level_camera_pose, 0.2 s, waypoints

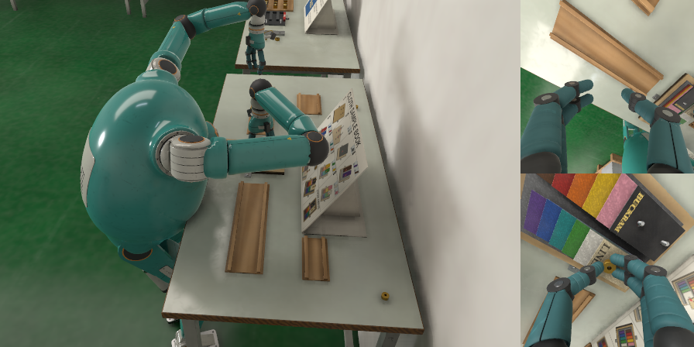R 11 902 1209, 1 100 -1, 84 0 54, 9, tips 0 -13 145, 12 12 146, -12 13 146. L -8 771 1577, -1 100 0, 44 0 -90, 40, tips 0 29 145, 12 -28 146, -12 -28 146. Base. Camera 1813, 1 64 77, 100 -1 0
R503726552501600499584500554009t500500500i500500500m500500500 L498693644499600500544500410040t500500500i500500500m500500500 B500500500

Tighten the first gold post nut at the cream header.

R503726553500600499599500513000t500509496i500494498m500491497 L498693644500600500544500410040
